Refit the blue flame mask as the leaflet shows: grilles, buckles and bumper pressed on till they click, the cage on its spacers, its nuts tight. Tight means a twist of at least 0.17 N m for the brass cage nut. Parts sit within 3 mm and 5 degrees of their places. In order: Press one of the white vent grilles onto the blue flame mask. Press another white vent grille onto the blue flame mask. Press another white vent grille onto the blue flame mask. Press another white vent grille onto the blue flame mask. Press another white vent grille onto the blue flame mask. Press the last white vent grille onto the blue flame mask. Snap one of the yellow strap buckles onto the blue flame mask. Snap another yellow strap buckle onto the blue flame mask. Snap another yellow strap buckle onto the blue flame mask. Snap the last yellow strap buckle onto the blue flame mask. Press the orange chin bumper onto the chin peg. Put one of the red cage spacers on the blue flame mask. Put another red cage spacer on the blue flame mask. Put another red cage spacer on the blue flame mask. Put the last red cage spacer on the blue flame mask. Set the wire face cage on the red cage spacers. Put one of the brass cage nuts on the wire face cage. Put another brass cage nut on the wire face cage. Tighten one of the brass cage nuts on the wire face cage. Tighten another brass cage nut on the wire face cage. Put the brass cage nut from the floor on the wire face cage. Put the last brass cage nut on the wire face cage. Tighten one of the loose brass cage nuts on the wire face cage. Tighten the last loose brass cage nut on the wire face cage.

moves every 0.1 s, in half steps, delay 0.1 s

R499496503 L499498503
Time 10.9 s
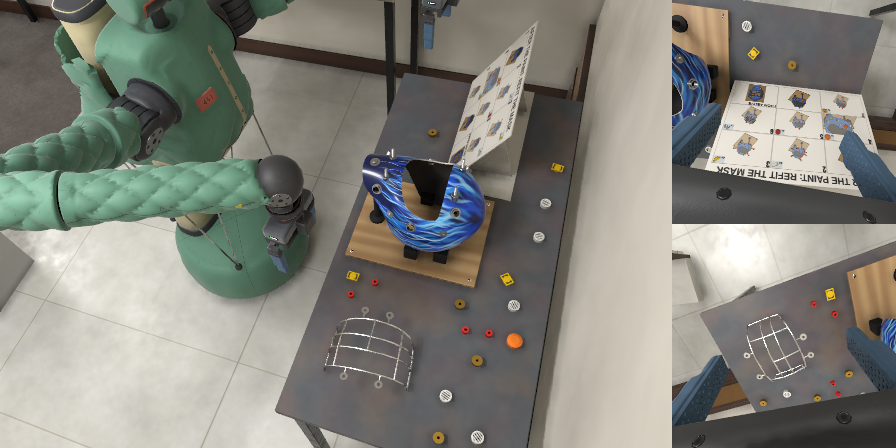C558 R456741391500600500542500591110e330670378 L537726525500600500542500591110e521725637

R497496503
R495496504 B501500500
R493496505 B503500500
R491498505 B505500500
R488498509 B506499500
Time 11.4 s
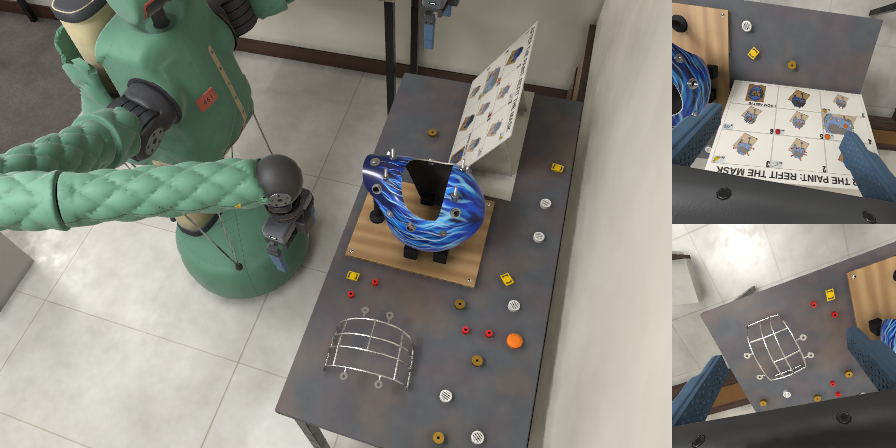C558 R456740391500600500542500591110e330670378 L537726525500600500542500591110e522725637

R485498510 B507499500
R481496512 B509500500
R479496512 L497496503 B511500500
R482496513 B512499500
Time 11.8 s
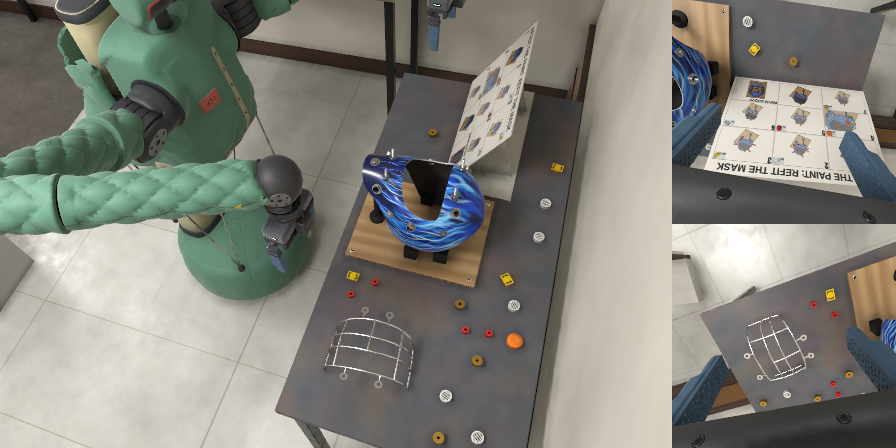C558 R456741391500600500542500591110e330671377 L540726523500600500542500591110e525725635

R480498514 B512499500
R476498515 B513499500
R472496517 B514499500
R470494518 B515499500
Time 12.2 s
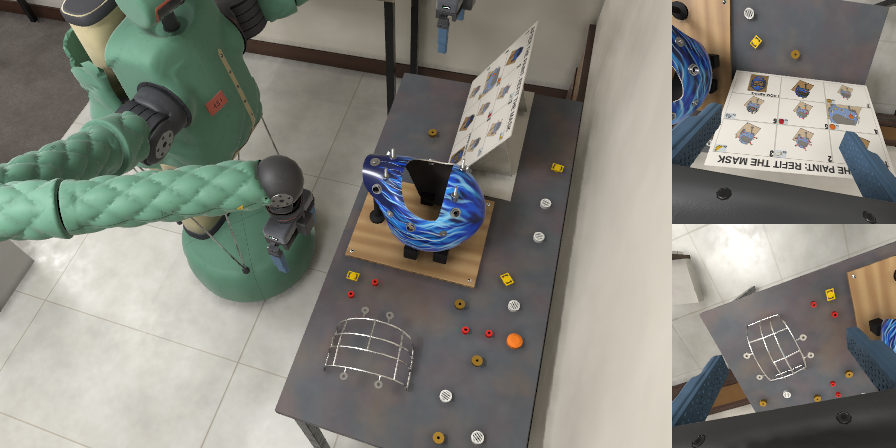C558 R456741391500600500542500591110e331672374 L544726521500600500542500591110e529725633

R471496515 B516499500
R470496518 B517499500
R470498518 B516499500
R470498518 B516499500
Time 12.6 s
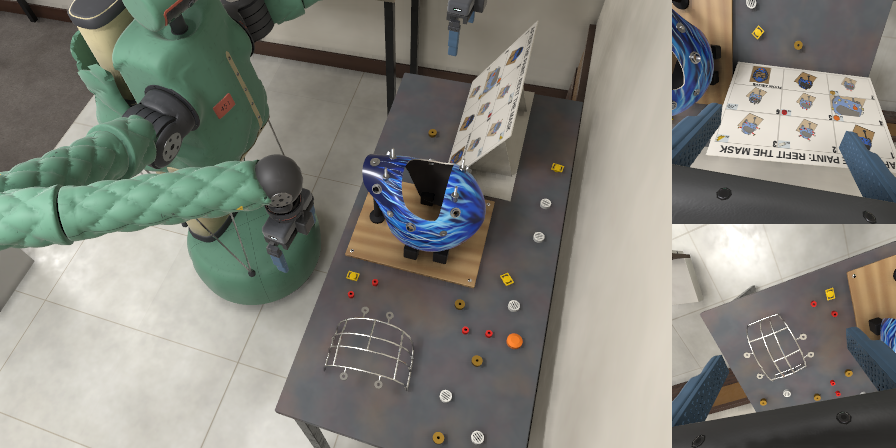C558 R456740391500600500542500591110e331674370 L551726517500600500542500591110e536725629

R467496521 B517499500
R470496518 B517499500
R470496518 B517499500
R472498517 B516499500
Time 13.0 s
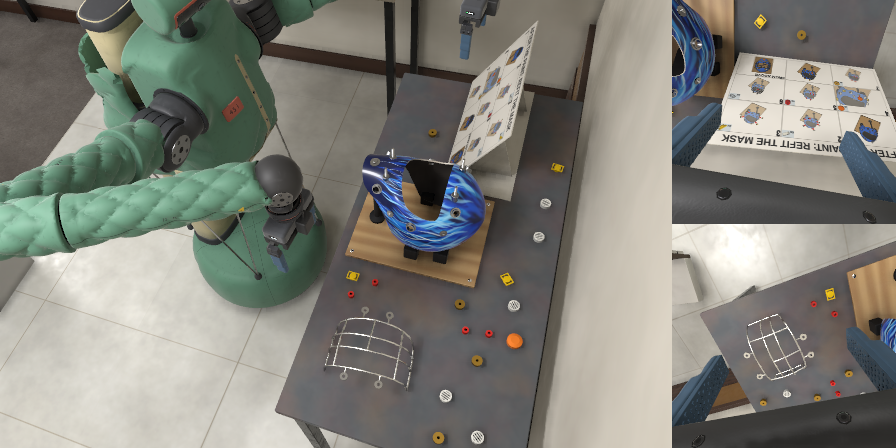C558 R456740391500600500542500591110e331677367 L557726514500600500542500591110e542725626

R471498519 B515499500
R471496519 B515499500
R474494516 B514499500
R477496513 B513499500
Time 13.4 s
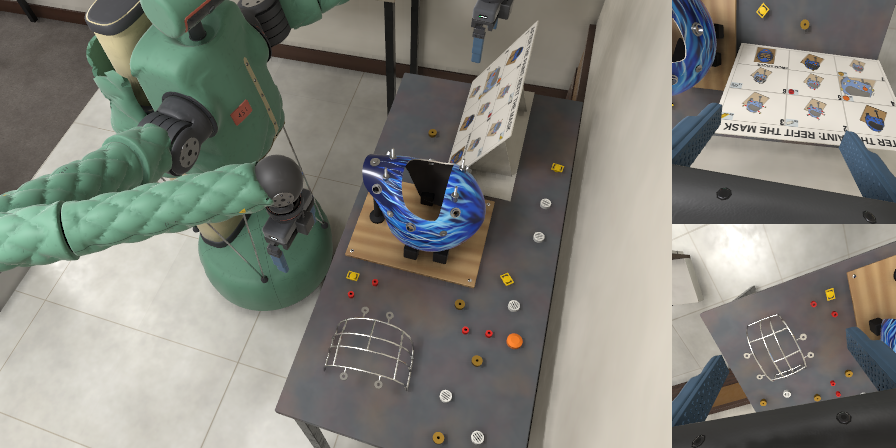C558 R456741391500600500542500591110e332679363 L562726511500600500542500591110e548725623

R477496513 B513499500
R480498514 B511499500
R482498513 B510500500
R485496510 B508500500
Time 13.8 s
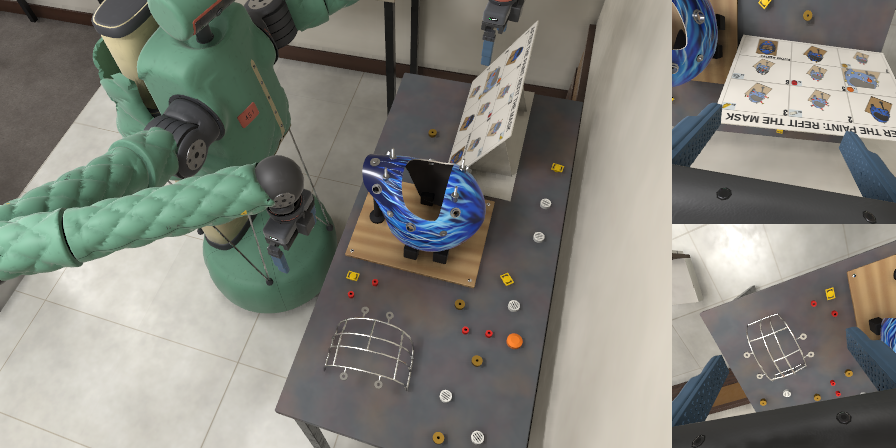C558 R456741390500600500542500591110e333682360 L568726508500600500542500591110e552725620

R486496509 B507499500
R488496509 B506499500
R491498505 B504500500
B502500500
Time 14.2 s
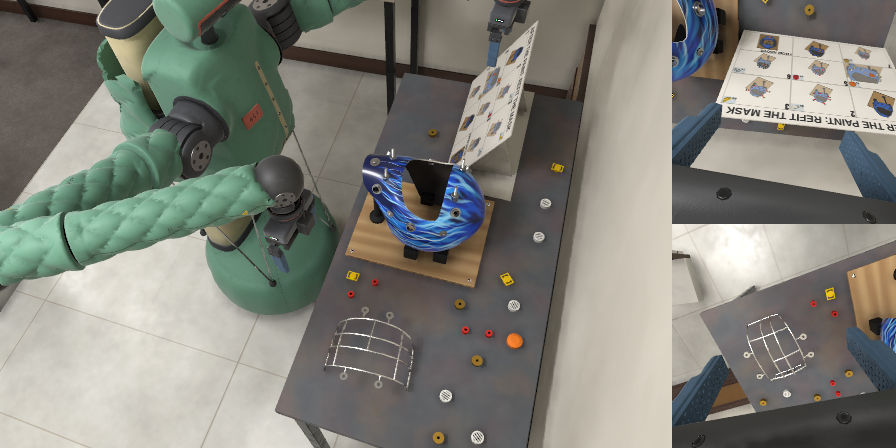C558 R456741390500600500542500591110e333684358 L570726506500600500542500591110e555725619

R496496506
hold
hold
hold
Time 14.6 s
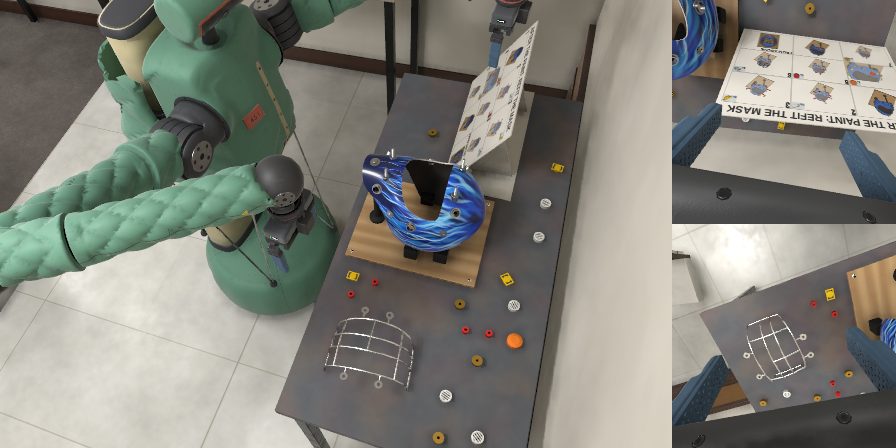C558 R456740391500600500542500591110e333684358 L571726506500600500542500591110e556725618

hold
R499498503
hold
Re512486498 Le503498497
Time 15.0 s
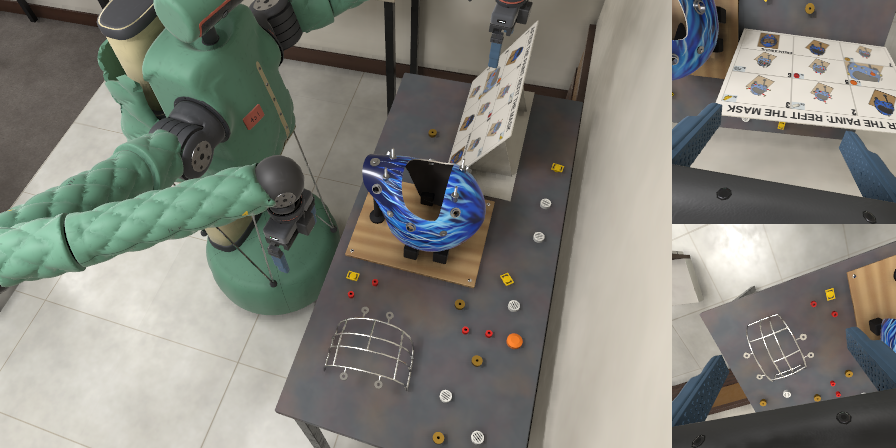C558 R456741391500600500542500591110e334684358 L571726506500600500542500591110e556726618

Re513480495 Le502494499
Re514478492 Le503492501
Re514478492 L500502504e503494501
Re514474492 Le503492501
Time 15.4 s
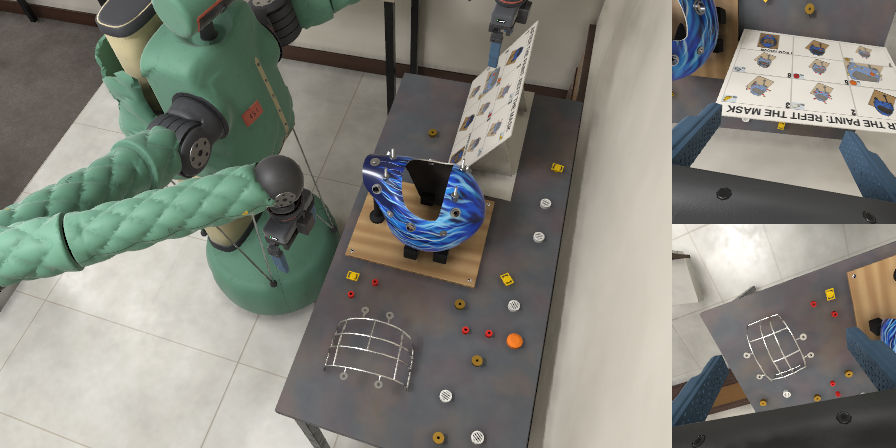C558 R456741391500600500542500591110e334682357 L571726506500600500542500591110e556724619

Re516472492 Le503488501
Re516470492 Le503484501
Re516468492 Le503484501
R499498503e517466489 Le503484501
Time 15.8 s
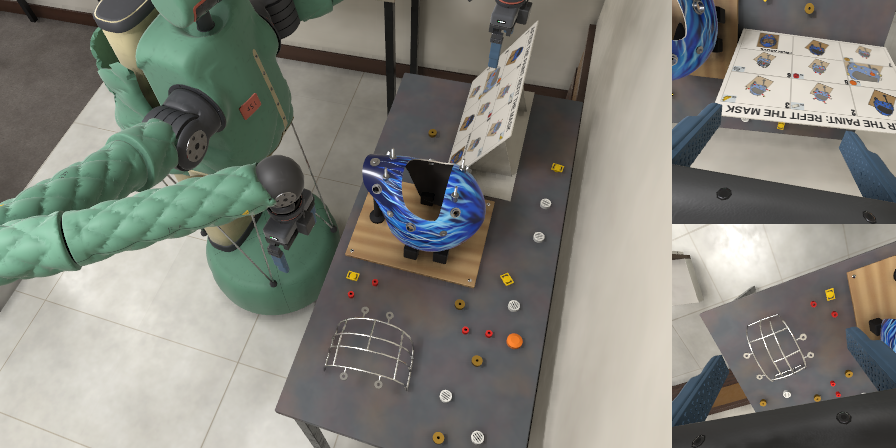C558 R456741391500600500542500591110e335678356 L571726506500600500542500591110e556720621

Re519464488 Le503482503
Re520464490 Le501480504
Re518464491 Le503482501
Re518464491 Le503484501
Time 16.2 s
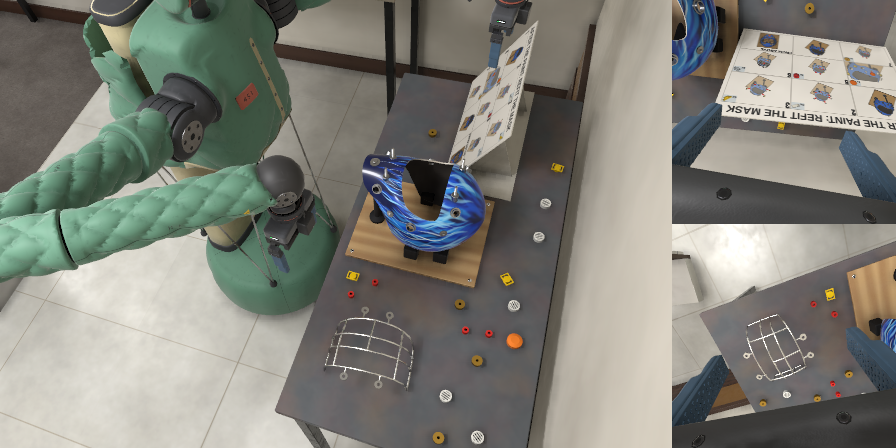C558 R456741391500600500542500591110e336672354 L571726506500600500542500591110e556716623

R497498503e520464490 Le503482501
Re520462490 Le503480501
Re522460492 Le503480501
Re522460492 Le502480499
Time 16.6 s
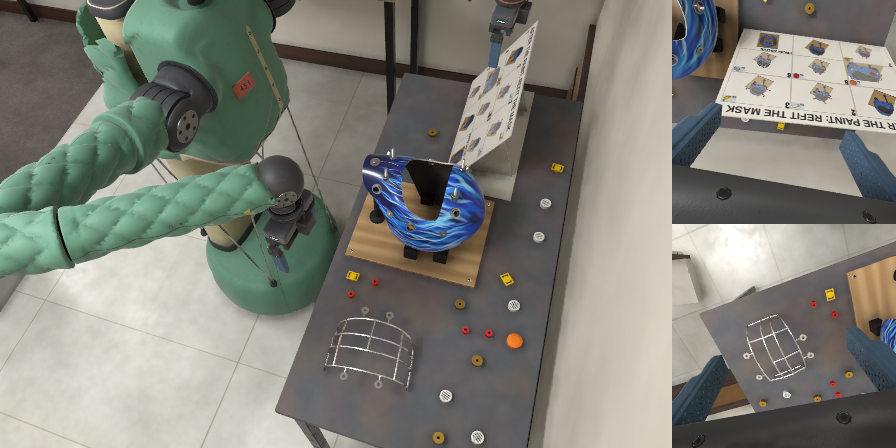C558 R456741391500600500542500591110e337665352 L571726506500600500542500591110e555711625

Re522462492 L499496503e502480499
Re522462492 Le502480499
Re524462491 Le502482499
R499494503e524460491 Le500480500
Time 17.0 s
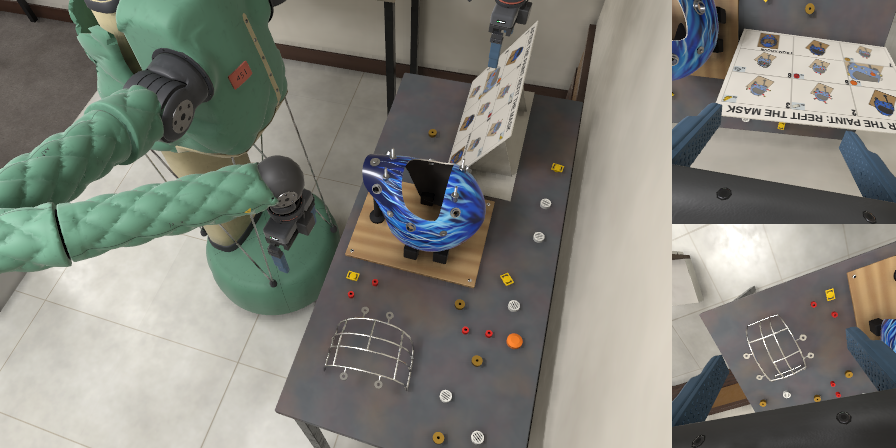C558 R456741391500600500542500591110e339659350 L571726506500600500542500591110e555706626

Re523466493 Le502484499
Re521472494 Le501490497
Re519476495 Le502492495
Re520478497 L499494503e502492495
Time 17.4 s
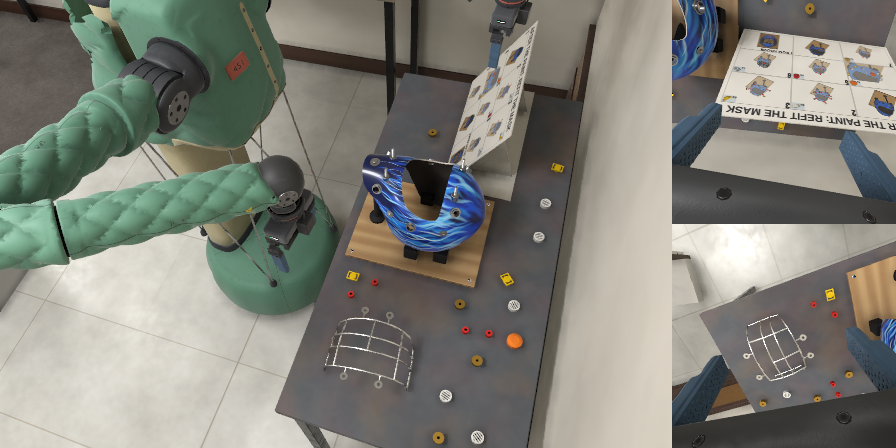C558 R456741391500600500542500591110e341653349 L571726506500600500542500591110e555702627

Re518482497 Le502496495
hold
hold
hold
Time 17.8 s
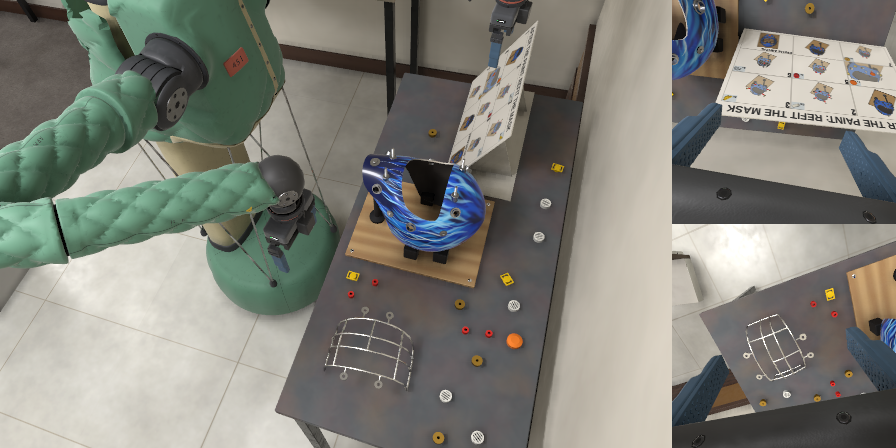C558 R456741391500600500542500591110e342651348 L571726506500600500542500591110e555700628

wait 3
R498496501
R497496497
R496496495500502500500
R497496493499504498500e506494498
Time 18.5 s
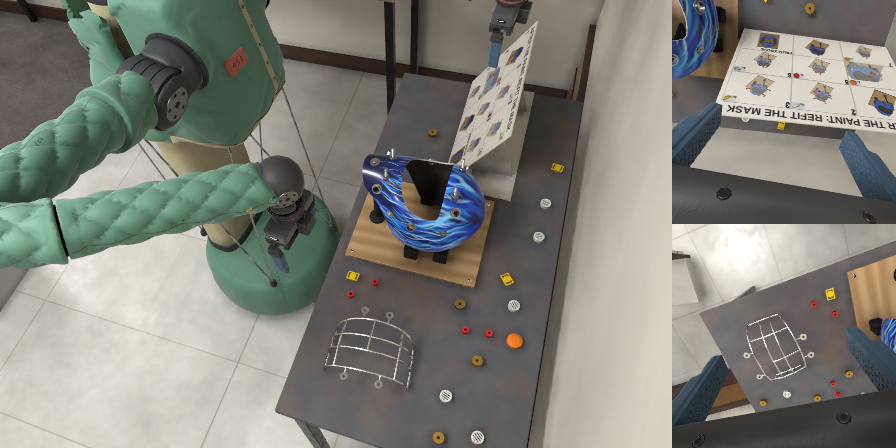C558 R456741390500600500542500591110e342651348 L571726506500600500542500591110e555700628

R498496490e506494498
R498496488501504497500e504498499
R496496484e500502500
R496496482501504497500e498502501
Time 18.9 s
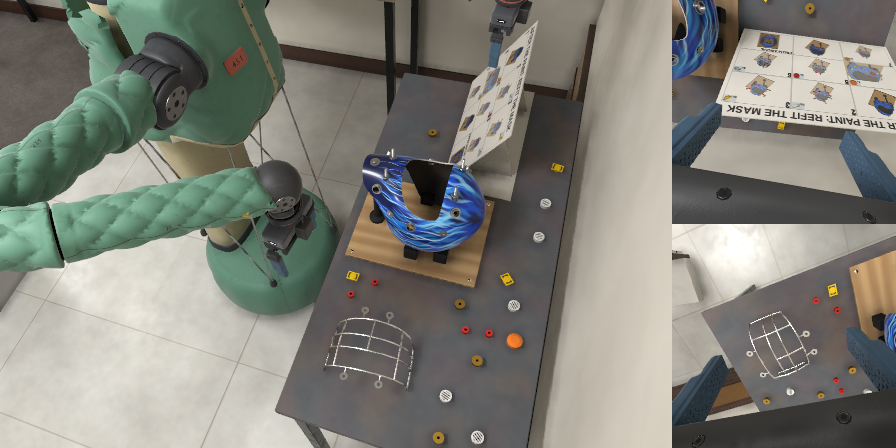C558 R456741388501600500544499590110e339653348 L571726506500600500542500591110e555700628

R495498481501506497500
R496498478501506497500
R495498476501506497500
R495498474501506497500e496506500
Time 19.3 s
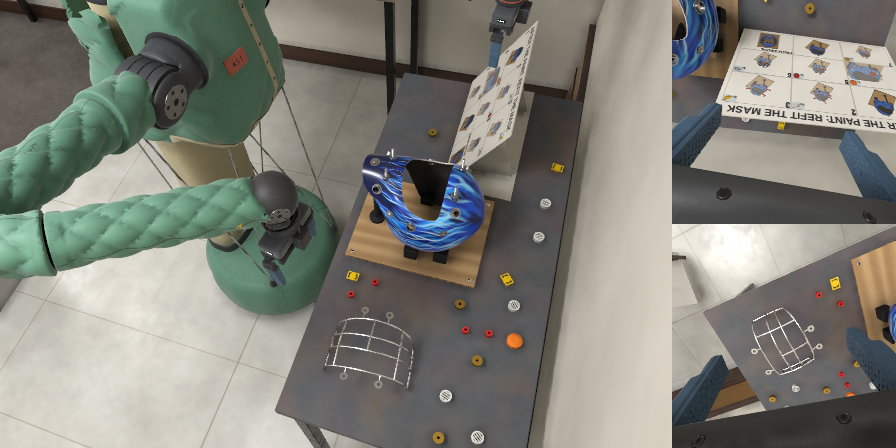C558 R456741383503600502548497588110e335656348 L571726506500600500542500591110e555700628

R495500474501506497500
R495502474501508497500
R494504472503508497500
R495504470503508497500
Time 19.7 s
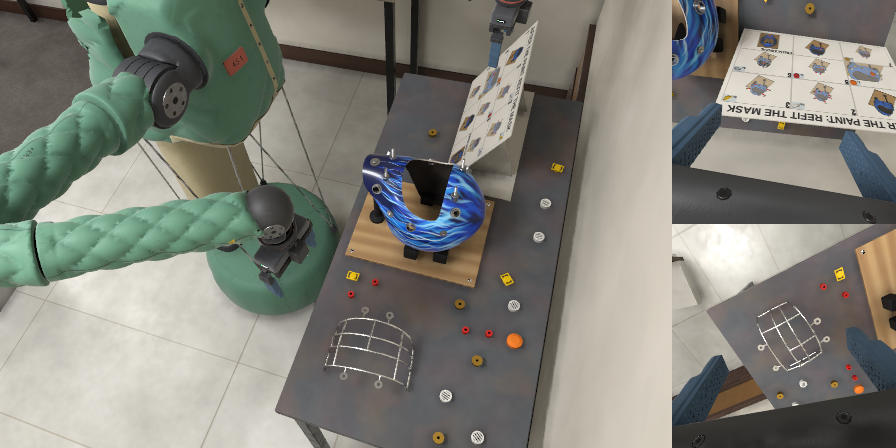C558 R455742377505600503552494585110e331660348 L571726506500600500542500591110e555700628

R494506468503506497500
R495508470503506497500e491532493
R495508470503508497500e490540491
R495510470503508497500e492544490
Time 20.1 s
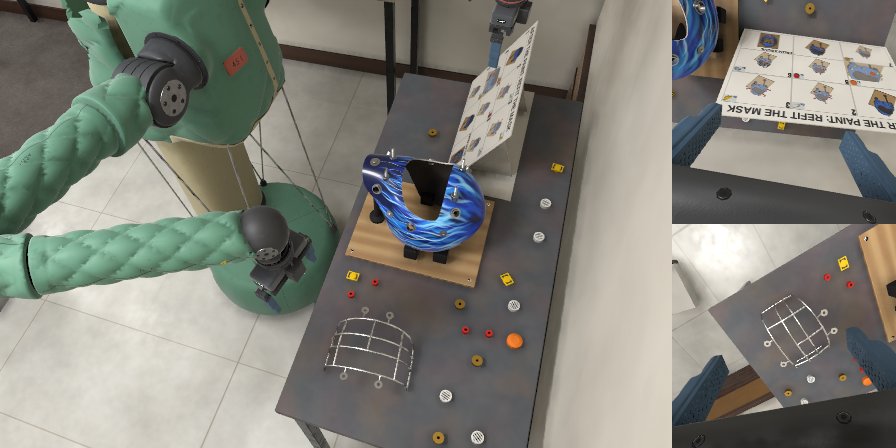C558 R455743371508600506555491583110e327666348 L571726506500600500542500591110e555700628

R497512469505506496500e494548489
R498516471505506496500e496554489
R498518473505506496500e500562487
R501518474503506497500e499566485
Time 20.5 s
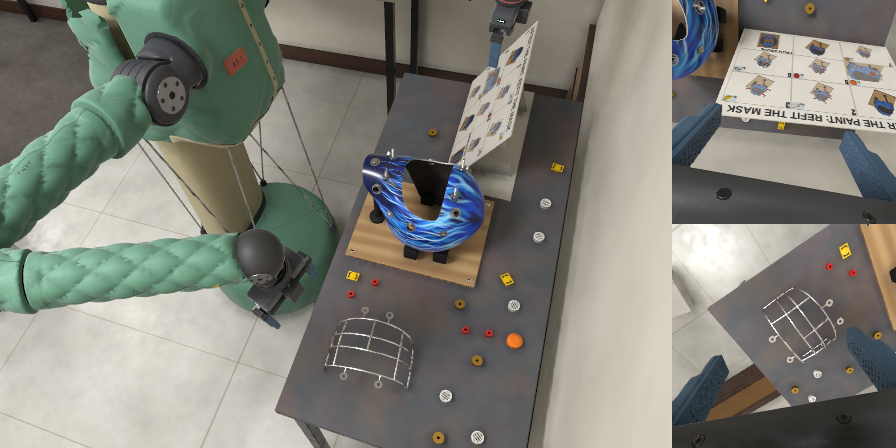C558 R455747363512599510560485579110e323673347 L571726506500600500542500591110e555700628

R504520477505504496500e503574484
R507522478505504496500e509576484
R510524477506504498500e513576482
R512524481506502498500e517574483
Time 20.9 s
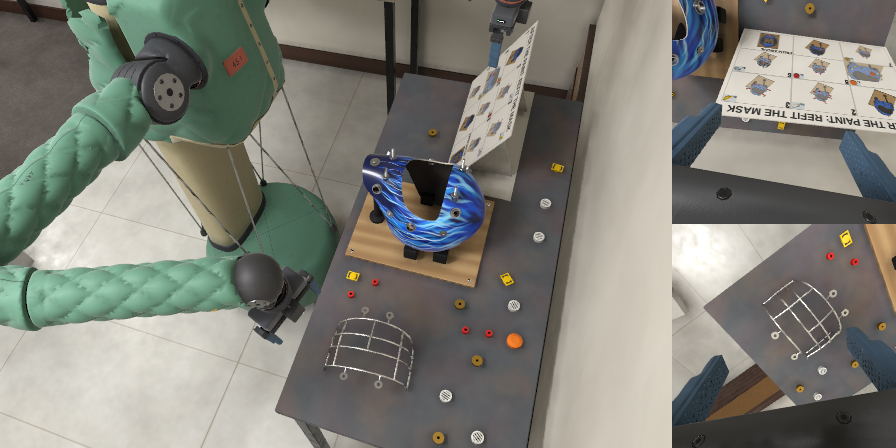C558 R456752357515598513562481576110e322682346 L571726506500600500542500591110e555700628

R513526484506502498500e515574484
R518526485503502497500e522572483
R520526486504500499500e528568483
R524528489504500499500e532566484
